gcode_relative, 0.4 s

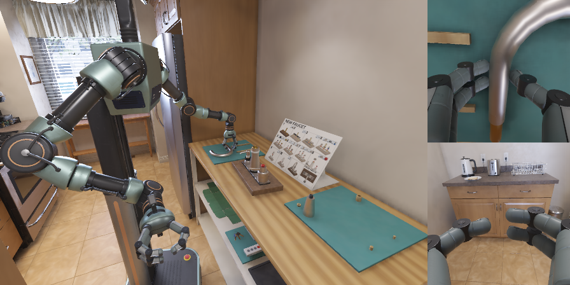R 212 -582 1100, 36 -93 -7, -93 -36 0, 16, tips 0 -17 130, 12 16 130, -12 16 130. L 509 464 891, 0 -1 -100, -98 -22 0, 23, tips 0 21 146, 12 -19 147, -12 -19 147. Base. Camera 305 -923 1498, 6 93 -37, 100 -8 -5

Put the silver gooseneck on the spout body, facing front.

T1 G91 G1 X0.0 Y0.0 Z0.0 A0.0 B0.0 C0.0 S16.3
T2 G91 G1 X0.7 Y0.2 Z2.4 A0.0 B0.0 C0.0 S5.0
T2 M100 (thumb) 0.0 -21.6 -10.9
T2 M100 (index) 0.0 17.0 -7.5
T2 M100 (middle) 0.0 16.6 -6.7
